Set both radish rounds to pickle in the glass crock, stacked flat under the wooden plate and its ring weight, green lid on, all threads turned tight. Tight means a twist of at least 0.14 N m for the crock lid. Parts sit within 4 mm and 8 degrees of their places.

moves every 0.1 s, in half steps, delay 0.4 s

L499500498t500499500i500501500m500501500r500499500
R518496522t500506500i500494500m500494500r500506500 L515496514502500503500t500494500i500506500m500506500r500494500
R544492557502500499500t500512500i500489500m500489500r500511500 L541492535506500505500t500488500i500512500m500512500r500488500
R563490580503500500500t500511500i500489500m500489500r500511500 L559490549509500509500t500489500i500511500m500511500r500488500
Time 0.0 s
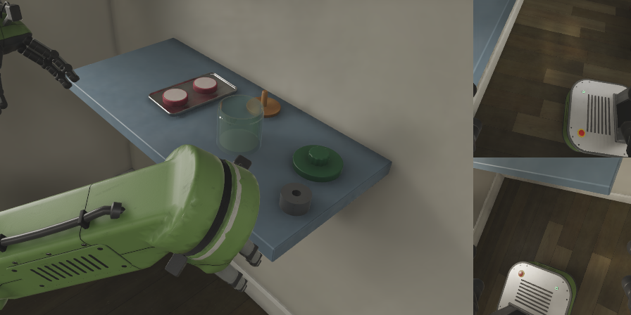C540 R494617346495583556587531461126t518426647i518574647m482574647r482426647e424589315 L412616434551574455440493420126t518574647i518426647m482426647r482574647e361579388

R571490587t500509499i500490499m500490499r500510499 L562490554509500509500t500491500i500511500m500511500r500489500
R567490582t500506500i500489500m500489500r500511500e579506518 L558492552509500509500t500494500i500511500m500511500r500489500e518502533
R558490572503502498500t500505500i500489500m500489500r500511500e541504513 L551492545507498507500t500495500i500511500m500511500r500489500e532496549
R537490550t500505500i500488500m500488500r500512500 L533490530506498505500t500495500i500511500m500511500r500489500
R514492520t500507500i500489500m500489500r500511500 L511492512t500493500i500511500m500511500r500489500
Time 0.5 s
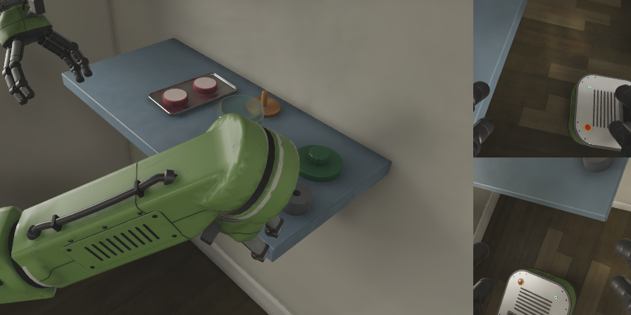C540 R504615359495583556587532462108t518438647i518562647m482562647r482438647e433590315 L421615442547578458440493420107t518562647i518438647m482438647r482561647e364581395

R501496502502500499500t500508500i500496500m500496500r500504500 Lt500492500i500504500m500504500r500496500
Rt500508500i500495500m500495500r500505500 Lt500491500i500505500m500505500r500495500
Rt500509500 Lt500491500
Rt500501500i500494500m500494500r500506500 Lt500501500i500506500m500506500r500494500
Ri500498500m500498500r500502500 Lt500502500i500502500m500502500r500498500 B501500500
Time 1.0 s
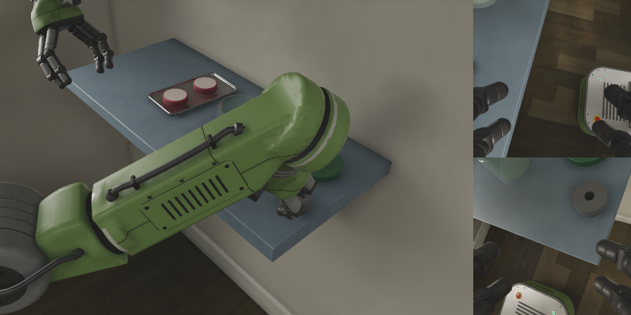C540 R515614373495582557587532462081t518448647i518545647m482545647r482455647e448589319 L430614450543582462441494419081t518552647i518455647m482455647r482545647e371580406

Rt500503500 Lt500497500 B507500499
Rt500509500i500489499m500489499r500511499 Lt500490499i500511498m500511498r500489498 B519499498
Rt500518497i500476495m500476495r500524495 Lt500499500i500499500m500499500r500501500 B531498497
Rt500501500i500502500m500502500r500498500 Lt500497500i500501500m500501500r500499500 B541497496
Rt500494500i500511501m500511501r500489501 Lt500501500i500494501m500494501r500506501 B545497495
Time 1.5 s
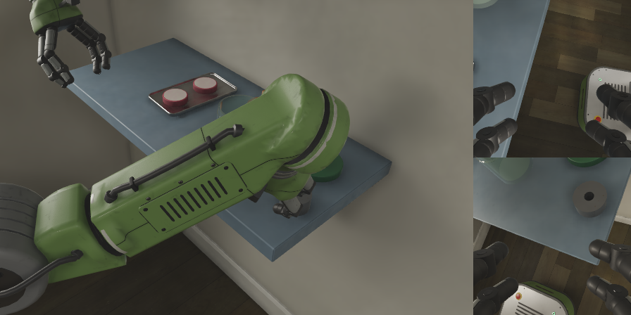C540 R515614373495582557587532462070t518454647i518540647m482540647r482460647e448589319 L430614450543582463441494419071t518546647i518460647m482460647r482540647e371580406

Rt500492501 Li500497500m500497500 B545497495
Lt500501500r500503500 B540497495
B531497496
Re500510500 B518498498
hold
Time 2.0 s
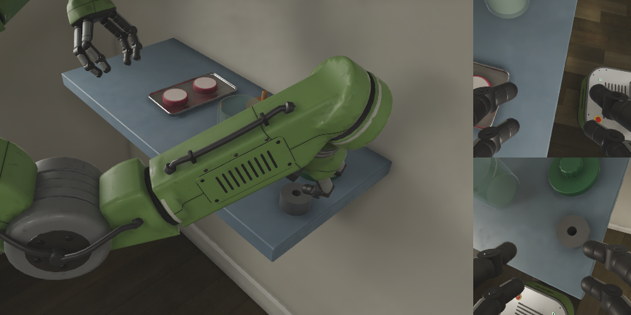C540 R530614384496582557586532460061t518461646i518537646m482537646r482463646e460589329 L447614463542582462440494420063t518540647i518461647m482461647r482539647e384580418

hold
hold
hold
hold
hold
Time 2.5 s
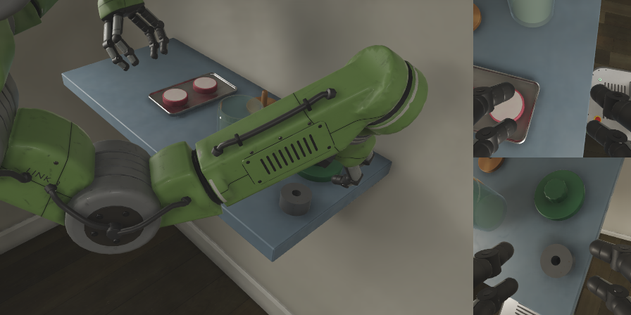C540 R539614390497582557586532460065t518459646i518540646m482540646r482460646e470589338 L456614469542582462439494421065t518541647i518459647m482459647r482541647e395580426

R500500500
hold
hold
hold
L504502502510512498500
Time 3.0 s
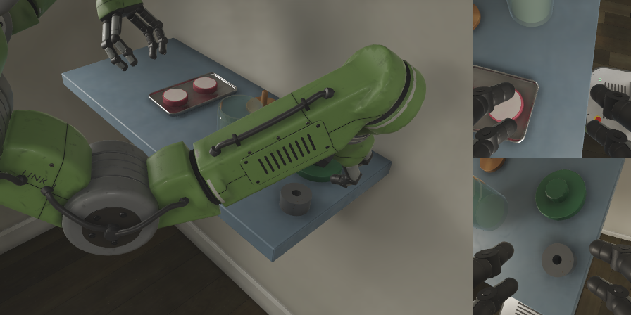C540 R539614390496582557586532460065t518459646i518540646m482540646r482459646e471589338 L456614470542582461439494421065t518541647i518459647m482459647r482541647e395580427

L511506509519528496500
L515508511528540495500
L516508513534548496500
L518512515538556495500
L520512515539564497500
